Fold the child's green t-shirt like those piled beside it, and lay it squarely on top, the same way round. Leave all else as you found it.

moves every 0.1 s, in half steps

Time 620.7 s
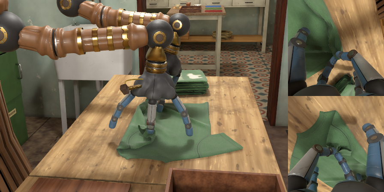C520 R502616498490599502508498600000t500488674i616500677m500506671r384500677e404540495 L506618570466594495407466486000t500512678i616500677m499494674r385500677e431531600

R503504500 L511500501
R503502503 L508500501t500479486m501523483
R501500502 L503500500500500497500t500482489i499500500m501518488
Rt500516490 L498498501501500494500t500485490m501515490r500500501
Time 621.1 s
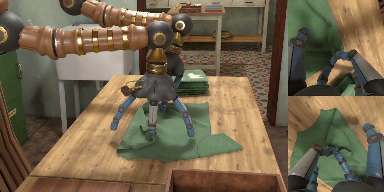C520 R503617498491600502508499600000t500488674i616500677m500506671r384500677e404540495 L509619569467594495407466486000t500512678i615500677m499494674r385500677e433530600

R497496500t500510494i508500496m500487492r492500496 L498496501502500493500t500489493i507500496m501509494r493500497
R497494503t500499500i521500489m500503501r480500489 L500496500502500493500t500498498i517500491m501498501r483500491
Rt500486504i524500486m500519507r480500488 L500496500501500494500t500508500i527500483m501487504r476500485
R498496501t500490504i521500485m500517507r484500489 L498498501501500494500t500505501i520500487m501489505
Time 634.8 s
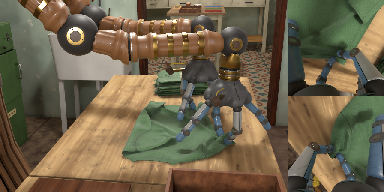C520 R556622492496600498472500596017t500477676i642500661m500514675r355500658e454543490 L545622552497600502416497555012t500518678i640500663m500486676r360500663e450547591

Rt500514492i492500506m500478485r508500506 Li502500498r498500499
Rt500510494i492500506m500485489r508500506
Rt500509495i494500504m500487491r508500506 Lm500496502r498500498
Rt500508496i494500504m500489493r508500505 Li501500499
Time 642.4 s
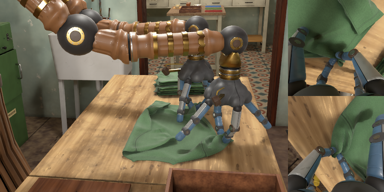C520 R556622492496600499472500596003t500488679i642500661m500511680r354500658e454542490 L543623553500600500416500555000t500511675i617500676m500491674r381500676e446551593

Rt500506497i503500497m500491495r501500501 Lr503500501
Rt500517490i500501500m500476485r504500504 Lr503500501
Rt500526483i496500503m500464473r507500506
Rt500528481i493500505m500462470r509500508
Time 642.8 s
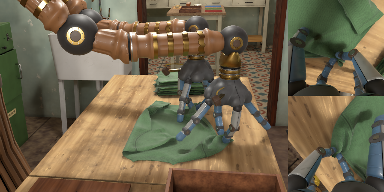C520 R556622492496600499472500596001t500489680i641500662m500509679r356500660e454542490 L543623553500600500416500555000t500511675i617500677m500491674r384500677e446551593

Ri493500505m500462470r509500507
Ri496500503r507500505
Rr506500504
Ri501500499r505500503
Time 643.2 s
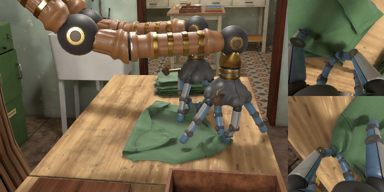C520 R556622492496600499472500596000t500489679i629500671m500509679r368500669e454542490 L543623553500600500416500555000t500511675i616500677m500491674r384500677e446551593

Rr505500503
Rr506500503
Rr506500503
Ri504500498r506500503
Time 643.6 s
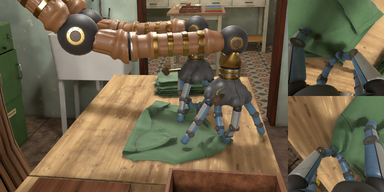C520 R556622492496600499472500596000t500489679i625500674m500509679r376500673e454542490 L543623553500600500416500555000t500511675i616500677m500491674r384500677e446551593

Rr506500503
Rr505500503
Ri501500499r504500502
Ri499500501
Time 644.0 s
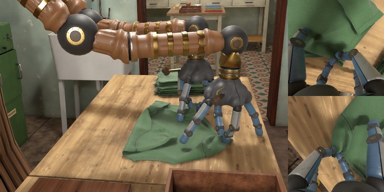C520 R556622492496600499472500596000t500489679i629500671m500509679r381500676e454542490 L543623553500600500416500555000t500511675i616500677m500491674r384500677e446551593

Ri497500501
Rr501500500
Ri498500501r501500500
Ri495500503r501500500
Ri494500503
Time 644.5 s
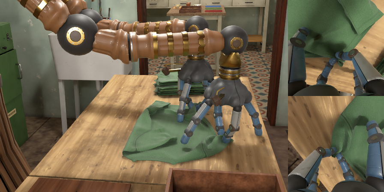C520 R556622492496600499472500596000t500489679i624500673m500509679r384500677e454542490 L543623553500600500416500555000t500511675i616500677m500491674r384500677e446551593

Ri496500502
Ri498500501
Ri498500501
hold
hold
Ri499500500
Ri499500500
Ri498500500
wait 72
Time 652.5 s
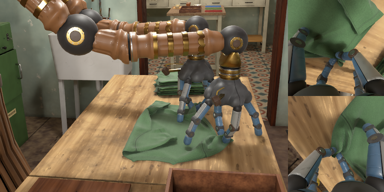C520 R556622492496600499472500596000t500489679i616500677m500509679r384500677e454542490 L543623553500600500416500555000t500511675i616500677m500491674r384500677e446551593

R496496501500502500500 L498496501
R494486499500504500500 L497494500
R493476498502506499500 L497492500
R492470499500506497500 L498492501
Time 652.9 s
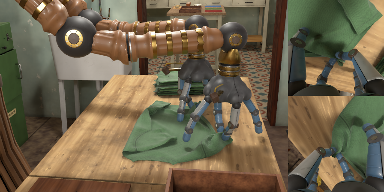C520 R555618491496600499475500597000t500489679i616500677m500509679r384500677e453544490 L543622553500600500416500555000t500511675i616500677m500491674r384500677e446551593

R488472502500506497500 L498490501
R490472503502508499500 L498490501
R488476502502510499500 L498490501
R484476503500512497500 L497490503497500497500
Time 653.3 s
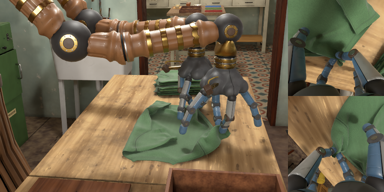C520 R553613492498600500482500598000t500489679i616500677m500509679r384500677e450547490 L543620553500600500416500555000t500511675i616500677m500491674r384500677e446551593

R476476502500514497500 L494488502495500494500
R470474501499516498500 L490488503494500492500
R466476502500518500500 L487488506495500491500
R464480504500518500500 L485488507495500491500
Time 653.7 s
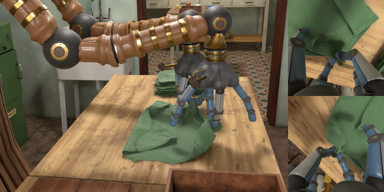C520 R546608492500600500495500600000t500489679i616500677m500509679r384500677e443552490 L541617553507600496417508555000t500511675i616500677m500491674r384500677e441555596

R461486503499516498500 L484492506495502491500
R464494504499512498500 L487494506495502491500
R477498503500506500500 L493496504496500495500
R491500502500502500500
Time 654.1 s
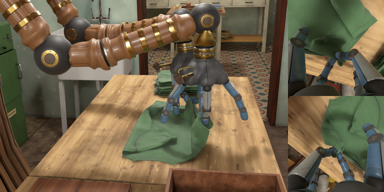C520 R541606492502600500502500600000t500489679i616500677m501509679r384500677e437556491 L539616554511599493417513555000t500511675i616500677m500491674r384500677e435558598

hold
hold
hold
hold
hold
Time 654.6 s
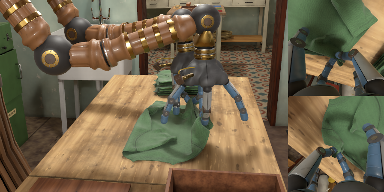C520 R541607492502600500502500600000t500489679i616500677m501509679r384500677e437556491 L540616554511599493417513555000t500511675i616500677m500491674r384500677e435558598

hold
R498498501
hold
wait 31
R481496505499506498500 L491496502496500495500
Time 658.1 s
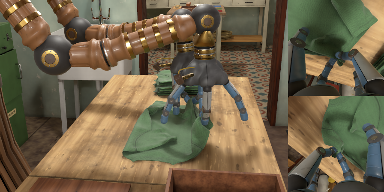C520 R541607492502600500502500600000t500489679i616500677m501509679r384500677e437556491 L540616554511599493417513555000t500511675i616500677m500491674r384500677e435558598

R464496509499512496500 L485494504495502491500
R458496509499512496500 L482494507494502489500
R458496506499512496500 L483496504494502489500
R459500507500512497500 L483500504494502489500
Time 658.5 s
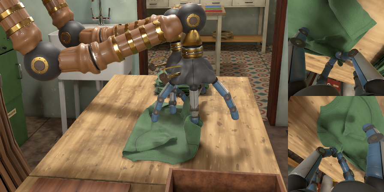C520 R533606494505600499512501599000t500489679i616500677m501509679r384500677e428561492 L537615555518598488419522555000t500511675i616500677m500491674r384500677e428562601

R462504508500512497500 L484500506495500491500
R465504508499512498500 L484500508494500492500
R462506508499512498500 L482500507494502492500
R464510509500510497500 L484500506495502491500
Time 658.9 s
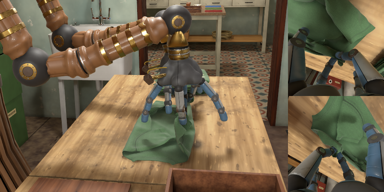C520 R525607495507600498521500598000t500489679i616500677m501509679r384500677e419565494 L534615555524596484421529555000t500511675i616500677m500491674r384500677e420566604

R466514510500510497500 L484500506495502491500
R469514507500510500500 L485500507495500491500
R471512506500508500500 L488502507496500493500
R475508505500508500500 L488502505496500495500
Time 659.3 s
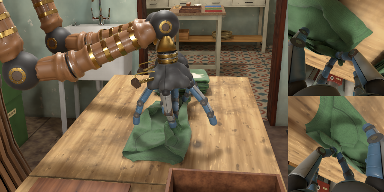C520 R518611497508600498528500596000t500489679i616500677m501509679r384500677e411568495 L531616557530593481424536554000t500511674i616500677m500491674r384500677e413568606

R475506505500508500500 L490500503496500495500
R477504503500506500500 L490500503496500495500
R477504503500504500500 L490500503496500495500
R480504504500506500500 L490500503
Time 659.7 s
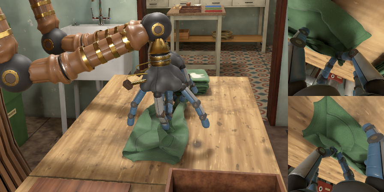C520 R513612497508600497532500595000t500489679i616500677m501509679r384500677e407569495 L529616557533592478425540553000t500511674i616500677m500491674r384500677e409570607

R481504502500506500500 L490504503497500497500
R483504504500504500500 L491502502
R485504504 L493500504499500496500
R493500504500502500500
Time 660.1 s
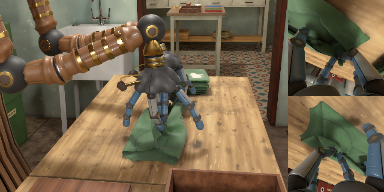C520 R510613498508600497536500593000t500489679i616500677m501509679r384500677e403570495 L528617557535591477426542553000t500511674i616500677m500491674r384500677e406570608

hold
hold
hold
hold
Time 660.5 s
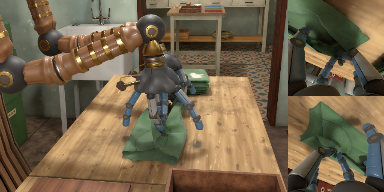C520 R510613498508600497536499593000t500489679i616500677m501509679r384500677e403570495 L528617558535591477426542553000t500511674i616500677m500491674r384500677e406571609

R497498500
hold
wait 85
L499498498503500503500
L500496497504502505500m500525481
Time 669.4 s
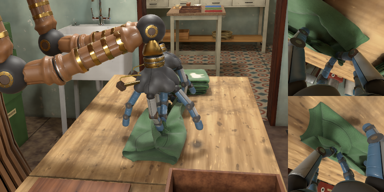C520 R510613498508600497536500593000t500489679i616500677m501509679r384500677e403570495 L528617557534591478426541553000t500511674i616500677m500491674r384500677e406570608

L500496497504502507500t500489493i507500496m500518488r492500496
L500496497504500507500t500501500i519500490m500501498r480500489
L500494497505500506500t500512504i524500485m500487504r480500488
L500494497505502506500t500511504i520500486m500487505r484500489
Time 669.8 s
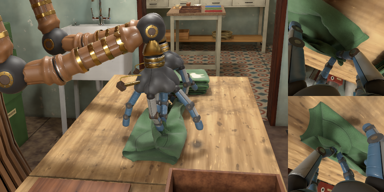C520 R510613498508600497536500593000t500489679i616500677m501509679r384500677e403570495 L528616557529594481424535555013t500518677i637500665m500485676r366500667e410569607

L500492497505502506500t500514504i511500490m500482505r486500489
L502492499505502506500t500505501i509500492m500493502r491500493
L502492499506500508500t500507500i505500496m500492500r494500495
L500490497506500511500t500501500i503500497m500498500
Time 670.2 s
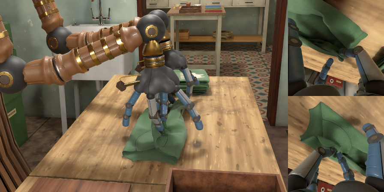C520 R510613498508600497536500593000t500489679i616500677m501509679r384500677e403570495 L528615556525596484423529557033t500527679i643500660m500474679r355500658e415568605

L500486497506500511500t500506500i503500497m500493500r499500499
L500484497505500509500t500502500m500497500
L499482498505500509500t500507500m500493500
L502480499508500509500t500502500m500498500
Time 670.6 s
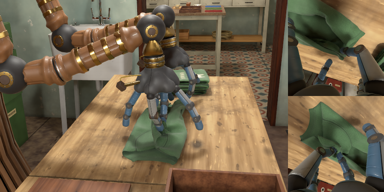C520 R510613498508600497536500593000t500489679i616500677m501509679r384500677e403570495 L528611556517598489421520558047t500533679i646500658m500467679r354500657e421565603

L502480499508500509500t500507500m500493500
L502482499505500509500t500506500m500494500
L500488500502500506500
hold
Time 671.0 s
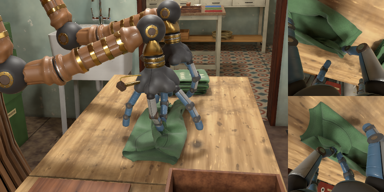C520 R510613498508600497536499593000t500489679i616500677m501509679r384500677e403570495 L529609556512599492420514559059t500539679i646500658m500461679r354500657e426563601

L498496501
hold
hold
hold
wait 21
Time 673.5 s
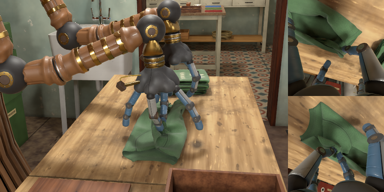C520 R510613498508600497536499593000t500489679i616500677m501509679r384500677e403570495 L529609556512599492420514559059t500540679i646500658m500461679r354500657e427563601

R503490497502498499500
R507482496502496499500
R513476494499494498500
R516474492497494500500
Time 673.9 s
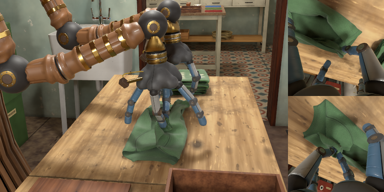C520 R512609497509600498533499594000t500489679i616500677m501509679r384500677e405570495 L529609556512599492420514559059t500540679i646500658m500461679r354500657e427563601

R519472492499492498500
R522470492499492498500
R524470491499492498500
R525470490499490498500
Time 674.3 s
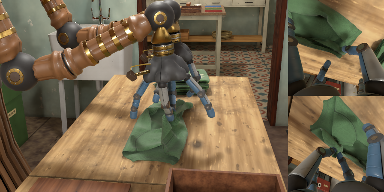C520 R518603495510599497527500596000t500489679i616500677m501509679r384500677e411568494 L529609556512599492420514559059t500540679i646500658m500461679r354500657e427563601

R527470488498490501500
R527470488498490501500
R527472488499490498500
R525474487499492498500
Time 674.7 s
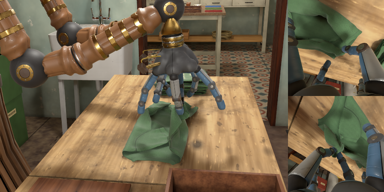C520 R524597492510599497519501598000t500489679i616500677m501509679r384500677e418565493 L529609556512599492420514559059t500540679i646500658m500461679r354500657e427563601

R524476488500492500500
R525478492500492500500
R522484492497494500500
R519486492497496500500
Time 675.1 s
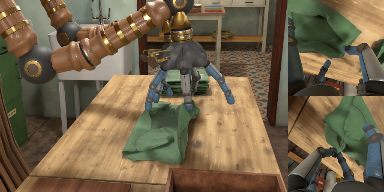C520 R529594490510599497514501599000t500489679i616500677m501509679r384500677e425563492 L529609556512599492420514559059t500540679i646500658m500461679r354500657e427563601

R509492495
hold
hold
hold
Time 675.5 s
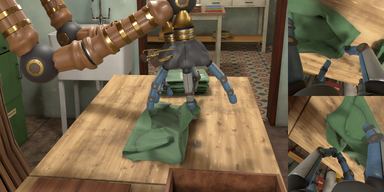C520 R530593489510599497513502599000t500489679i616500677m501509679r384500677e426562491 L529608556512599492420514559059t500540679i646500658m500461679r354500657e427563601

hold
R498498501500498500500
hold
R500498500 L497498500501498502500
R504500499 L499498496501492502500
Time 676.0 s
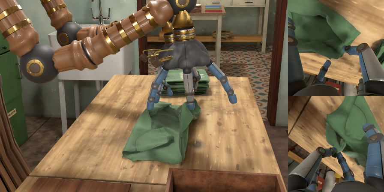C520 R531593489510599497512502599000t500489679i616500677m501509679r384500677e426562491 L529609556511599492420514558059t500540679i646500658m500461679r354500657e427563601

R512502498501498502500 L502496493501484502500t500501500m500499500
R515504496 L502496493501480504500
R516506494500498503500 L502496490501478504500t500501500m500499500
R516506494 L504494489501476504500m500499500
